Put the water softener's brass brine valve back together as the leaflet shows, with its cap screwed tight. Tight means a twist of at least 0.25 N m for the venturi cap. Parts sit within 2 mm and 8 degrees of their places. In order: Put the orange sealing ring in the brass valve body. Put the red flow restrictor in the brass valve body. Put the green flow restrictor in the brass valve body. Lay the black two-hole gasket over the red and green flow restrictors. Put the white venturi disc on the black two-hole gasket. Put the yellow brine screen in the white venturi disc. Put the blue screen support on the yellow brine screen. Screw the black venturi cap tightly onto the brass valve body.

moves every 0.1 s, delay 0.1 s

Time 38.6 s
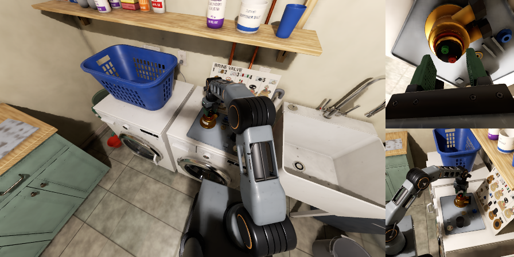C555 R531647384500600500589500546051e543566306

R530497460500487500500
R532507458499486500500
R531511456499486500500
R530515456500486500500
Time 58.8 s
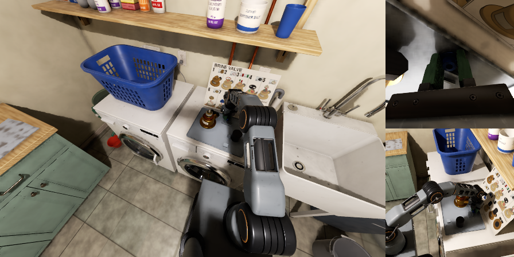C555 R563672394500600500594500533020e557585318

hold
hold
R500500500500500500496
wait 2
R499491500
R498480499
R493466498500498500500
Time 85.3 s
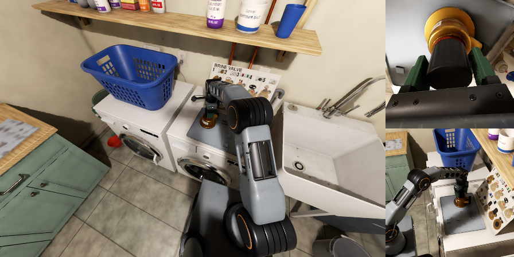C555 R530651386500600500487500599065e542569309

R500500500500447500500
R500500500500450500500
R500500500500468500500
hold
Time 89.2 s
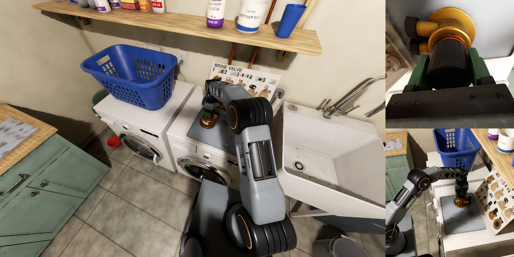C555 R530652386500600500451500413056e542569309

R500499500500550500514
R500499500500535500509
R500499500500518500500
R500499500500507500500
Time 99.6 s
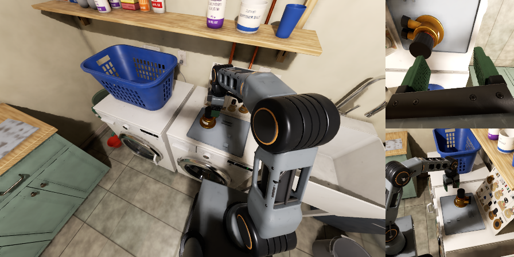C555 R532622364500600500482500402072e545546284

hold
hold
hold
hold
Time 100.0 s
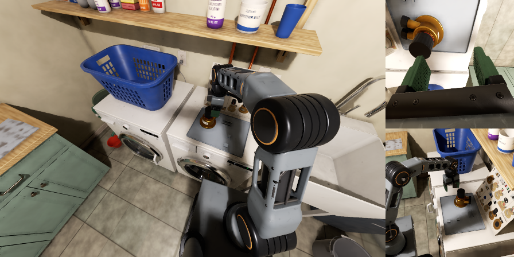C555 R532622364500600500482500402072e545546284

hold
hold
hold
hold
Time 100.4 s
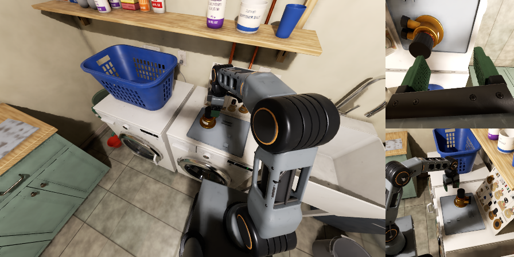C555 R532622364500600500482500402072e545546284

done
